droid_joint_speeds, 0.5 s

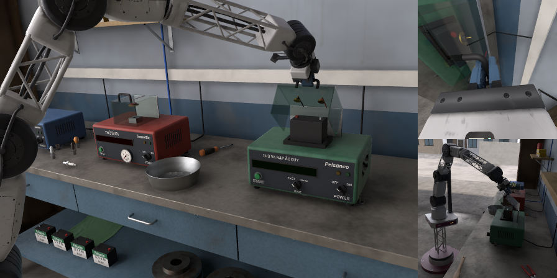R joints -13 19 8 81 32 40 41, 998 293 1237, 47 46 -76, 55 52 65, 10. Camera 400 -825 1466, 20 93 -32, 97 -24 -7

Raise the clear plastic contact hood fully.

[-0.07, 0.20, -0.12, -0.28, -0.46, 0.42, 0.43, 0.92]
